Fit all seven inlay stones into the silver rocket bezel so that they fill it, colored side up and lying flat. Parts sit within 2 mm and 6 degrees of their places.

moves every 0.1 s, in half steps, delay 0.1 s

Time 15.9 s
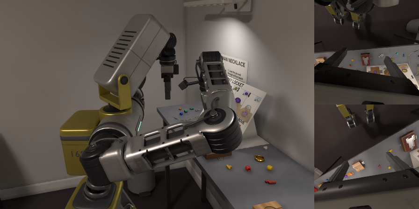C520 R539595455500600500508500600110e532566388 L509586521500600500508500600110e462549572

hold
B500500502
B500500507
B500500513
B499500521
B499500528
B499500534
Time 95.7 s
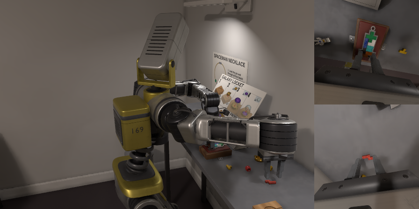C520 R601653465500600500400500493035e571578402 L556650525500600500524500403025e545602596

L499506498
hold
L498502497
L496502498
hold
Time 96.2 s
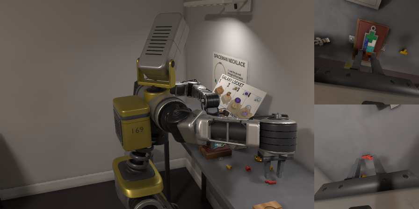C520 R601653465500600500400500493035e571578402 L555651525500600500524500403025e545602596

L496502498
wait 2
L496502498499502503514
L496502498499502503510
hold
L500502500500500500500
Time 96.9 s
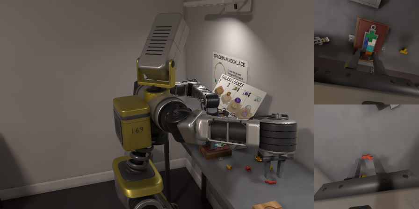C520 R601653465500600500400500493035e571578402 L555651525500600500524500403035e545603596

R501506497 L500496500
R502520492 L498486501
R501528490 L497474514
R501526495 L495468534e484474531
R500518500 L490468560
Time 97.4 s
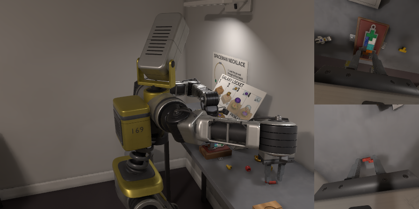C520 R602657464500600500400500493035e571580402 L555648526500600500524500403035e544601597

R500512500e502512499 L484474585
R502506499 L480480601
L483484606
L484486604
L479486597
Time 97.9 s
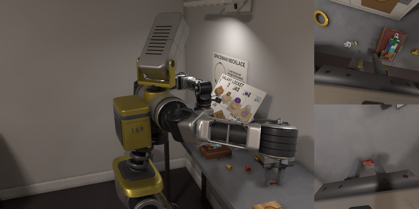C520 R602659463500600500400500493035e571582402 L551641548500600500524500403035e528596616

L476488595
L476490599
L473494601
L467496602
L464496595
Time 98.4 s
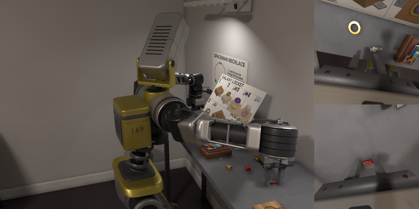C520 R602659463500600500400500493035e571582402 L545638574500600500524500403035e500594630

L464494583
L468494566
L475492551
L485494533
L493496519
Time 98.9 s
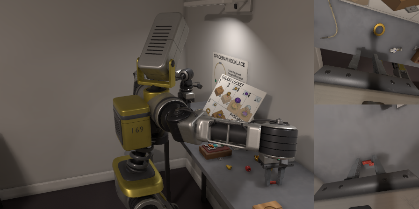C520 R602659463500600500400500493035e571582402 L536637594500600500524500403035e475592632

L497498507
hold
L500500500
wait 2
R500500500500500500481
hold
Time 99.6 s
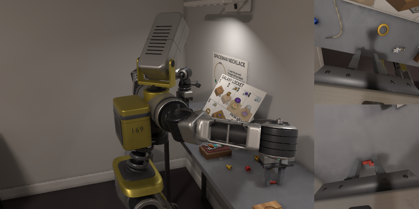C520 R602659463500600500400500493035e571582402 L535636597500600500524500403035e473591632

hold
hold
R500496500
R499486498
R499472498
R499462498
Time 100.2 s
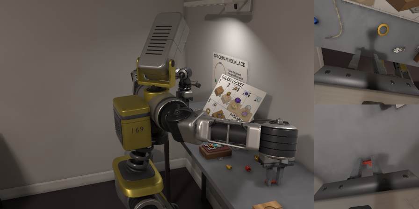C520 R602658463500600500400500493026e571581402 L535636597500600500524500403035e473591632

R500462500
R498468501
R498480501
R500492500
hold
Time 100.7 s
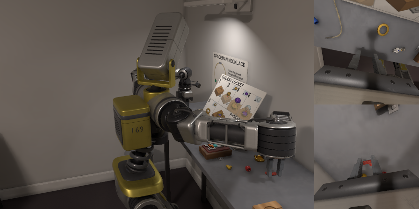C520 R602650463500600500400500493026e569579400 L535636597500600500524500403035e473591632

hold
R500500500
R500498500500498500500
R500496500500496500500
R498492504500488500500
R493486511500480500500
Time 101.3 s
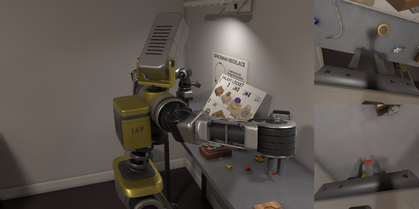C520 R602649463500600500400500491026e569579400 L535636597500600500524500403035e473591632

R490484518500472500500
R486488523498468501500
R482490525498464501500
R479492527499462503500
R479492527501462502500
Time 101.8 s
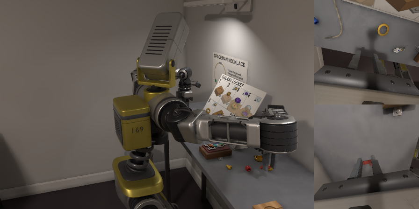C520 R598646469500600499407499463026e571578403 L535636597500600500524500403035e473591632

R480492529500462500500e513488518
R480494529500462500500e515484524
R480496529499462503500
R481496526499462503500
R482494528501462502500
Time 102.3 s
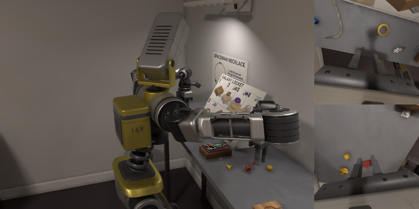C520 R593644476498600499426498433026e575575408 L535636597500600500524500403035e473591632

R480494529500462500500
R478496530500462500500
R480500529499462503500
R480502529499462503500
R480502529501462502500
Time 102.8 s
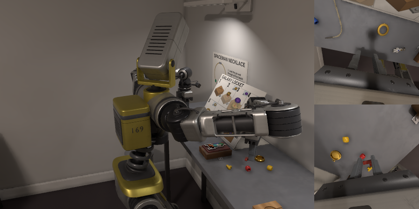C520 R587643484498600498454497412026e579573414 L535636597500600500524500403035e473591632

R478502530501462502500
R478500530501462502500e513492529
R481498530501462502500e513488532
R480498529501462502500
R479500527501462502500
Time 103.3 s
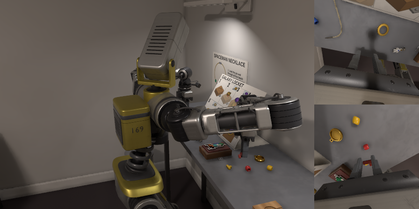C520 R582643492498600497487497401026e583572422 L535636597500600500524500403035e473591632

R479500527501462502500
R480500529499462503500
R481500530499462503500
R483500529501462502500
R483500529501462502500
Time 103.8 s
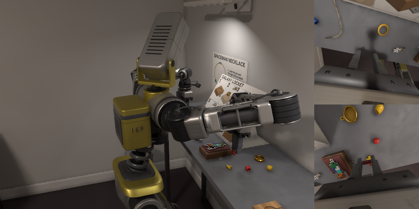C520 R576643499497600496523497403026e586571431 L535636597500600500524500403035e473591632

R480500529501462502500
R478500530501462502500
R478498530501462502500
R480498529502462503500
R480500529500462504500
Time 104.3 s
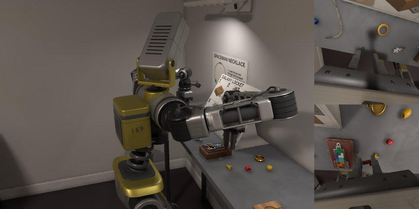C520 R571643508496600496558499419026e589572442 L535636597500600500524500403035e473591632

R480500529499462503500e504496537
R480500529501462502500
R478500530501462502500
R478500530502462503500
R478500530502462503500
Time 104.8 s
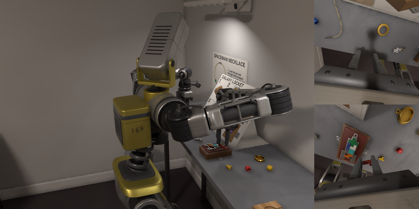C520 R565643515496600494581500441026e590572450 L535636597500600500524500403035e473591632

R479502527502462503500
R479504527501462502500
R480504529501464502500
R478502530500464504500
R480504529500462504500
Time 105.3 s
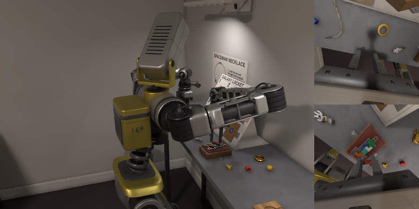C520 R560644522495600494596503473026e590574460 L535636597500600500524500403035e473591632

R480506529502462503500
R481508530502462503500
R483510529502464503500
R482510525501466502500
R486508520501470502500
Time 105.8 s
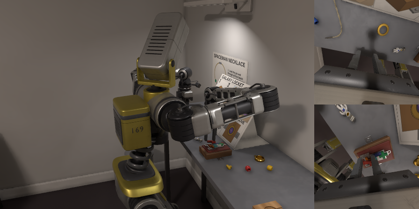C520 R555646530494600493600506507026e589577469 L535636597500600500524500403035e473591632

R491508515501478502500
R494506509501486502500
R497504502501492502500
R500502500500496500500
hold
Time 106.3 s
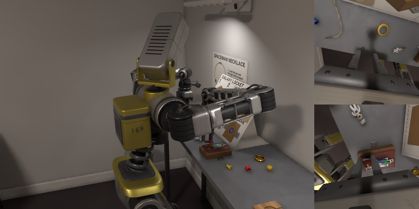C520 R553647533494600493597508523026e588579474 L535636597500600500524500403035e473591632

hold
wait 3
R500502500
R500506500500498500500
R498508501
R500506500
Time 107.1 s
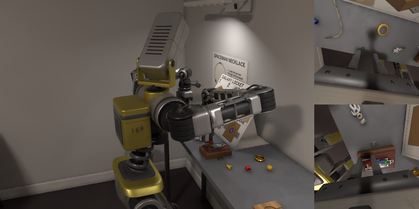C520 R553648533494600492597507524026e588579474 L535636597500600500524500403035e473591632

R501504497
R501502495
R501504495
R501506495
R501508495
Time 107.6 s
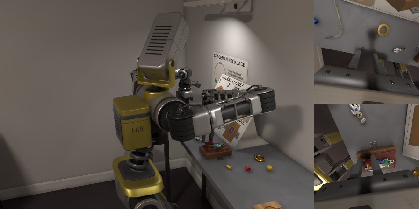C520 R553649532494600493597507524026e589580473 L535636597500600500524500403035e473591632

R501508495
R501508495
R501508497
hold
R500506500
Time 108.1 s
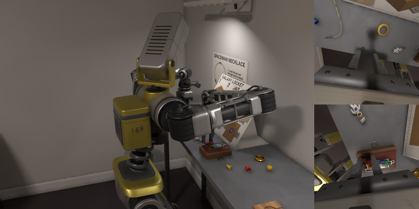C520 R553649532494600493597507524026e589580473 L535636597500600500524500403035e473591632

R501506502
hold
R503504501
R504504500
R506504499502500499500
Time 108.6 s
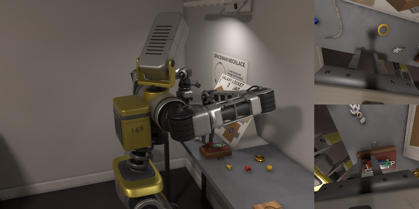C520 R553650532494600492597507524026e589581474 L535636597500600500524500403035e473591632

R508504498503500498500
R503502498505500497500
R503502498507500493500
R501502497509500492500e501486490
R501504497509500492500
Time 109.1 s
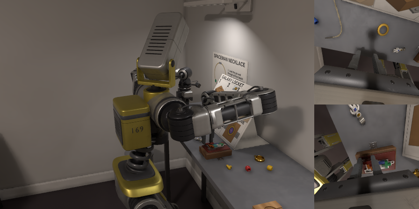C520 R553650532497600497597503524026e589580472 L535636597500600500524500403035e473591632

hold
hold
R502494499
R502484499498500501500
R498482501491500505500
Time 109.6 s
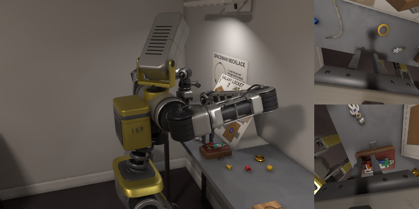C520 R553649532500600500597500524026e589579471 L535636597500600500524500403035e473591632

R496486505486500511500
R496494505489500509500
R498498501
R500500500498500501500
hold
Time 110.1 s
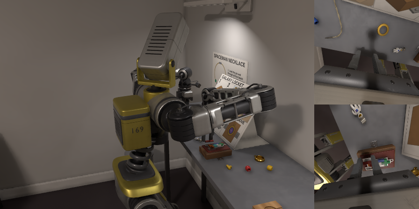C520 R553647532494600493597507524026e588578473 L535636597500600500524500403035e473591632

R500500500
hold
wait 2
R500500500511502503500
R501500502521502504500
R501500502525502506500
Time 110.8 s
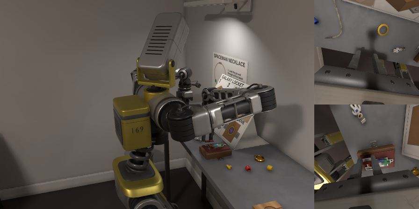C520 R553647532493600495597508523026e589579472 L535636597500600500524500403035e473591632

R499498503525502506500
R498498501526504508500
R500498500526504508500
R503500501525502506500
R501500502524502504500
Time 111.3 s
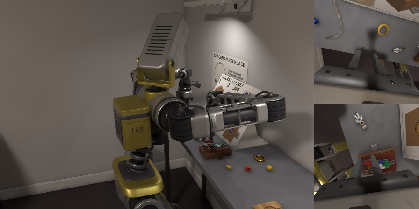C520 R553647533488597519597508523026e592583458 L535636597500600500524500403035e473591632

R500500500515502502500
hold
hold
hold
hold
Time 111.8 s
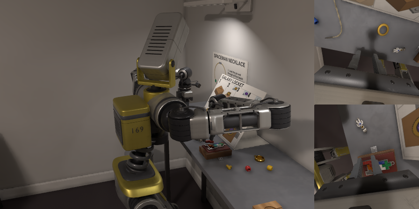C520 R553647533486595530597507522026e592585452 L535636597500600500524500403035e473591632

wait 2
R498502501
R498506501
R498508501501498502500
R500508500
R499506498500500500500
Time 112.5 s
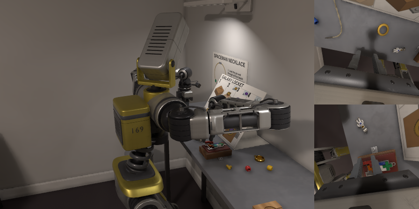C520 R553648533485594530597508523026e592586452 L535636597500600500524500403035e473591632

R500502496
R500502496
R500502496
R500504496
hold
